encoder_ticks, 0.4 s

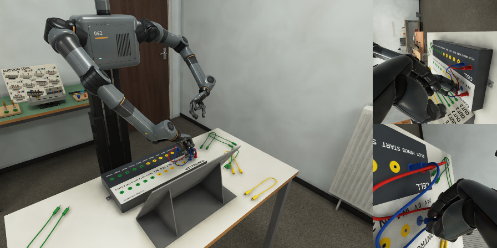R joints 63 4 -121 51 25 12 6, 499 176 92, 47 24 -85, -50 86 -4, 4, tips 17 38 124, 25 59 124, 6 58 125, -14 43 56. L joints -24 71 -20 94 -36 49 2, 393 337 223, 69 -26 -67, 35 94 0, 25, tips 17 -26 123, 25 -67 125, 6 -67 124, -13 -40 67. Torso joints 903. Base. Camera 1216 -447 763, -68 57 -46, 63 77 2
2767,2094,673,2632,2334,2180,2114,4,17,38,124,25,59,124,6,58,125,-14,43,56,1772,2859,1826,3119,1638,2601,2069,25,17,-26,123,25,-67,125,6,-67,124,-13,-40,67,903,0,0,2048

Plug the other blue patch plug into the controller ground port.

2761,2082,664,2609,2339,2191,2115,0,18,48,121,25,55,123,6,53,123,-13,42,57,1774,2858,1825,3118,1638,2602,2070,25,17,-25,123,25,-67,125,6,-67,124,-13,-40,67,903,0,0,2048
